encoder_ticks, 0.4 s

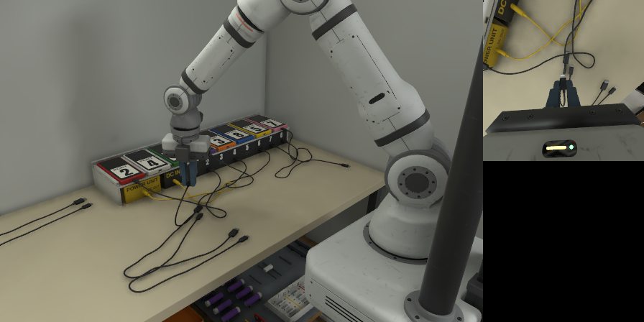R joints -25 31 105 -3 43 76, 537 215 110, 2 -3 -100, -75 -66 0, 11. Torso joints 544. Base. Camera -250 708 600, 69 -58 -43, -65 -76 0
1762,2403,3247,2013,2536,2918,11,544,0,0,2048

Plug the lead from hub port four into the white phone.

1788,2447,3180,2012,2550,2693,0,544,0,0,2048
